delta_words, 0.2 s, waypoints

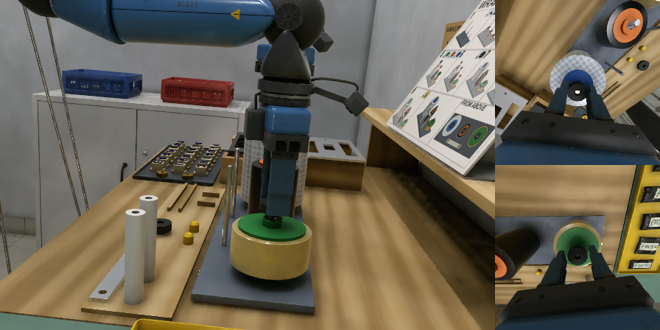R 50 184 577, 0 100 0, 10 0 -99, 44. L 69 111 853, 1 100 0, -90 0 -44, 36. Base. Camera 303, 2 24 97, 100 -8 0

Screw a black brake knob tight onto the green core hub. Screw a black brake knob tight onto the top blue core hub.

R left 1 tipaway 0 L right 0 close 35 B500500500
